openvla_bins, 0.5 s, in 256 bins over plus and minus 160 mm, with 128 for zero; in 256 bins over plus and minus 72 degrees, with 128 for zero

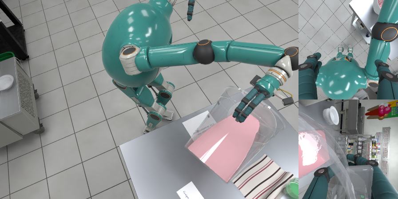R 275 50 696, -67 74 1, -35 -31 -88, 0, tips 0 -10 146, 12 4 146, -12 4 145. L 180 -371 897, 12 54 84, -37 80 -46, 126, tips 0 75 145, 12 -74 147, -12 -74 147. Camera 990, -12 -54 -84

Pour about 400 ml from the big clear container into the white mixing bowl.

128 127 128 128 128 128 0 128 128 128 128 128 128 128 128 128 128 128 128 128 128 128 255 128 128 128 128 128 128 128 128 128
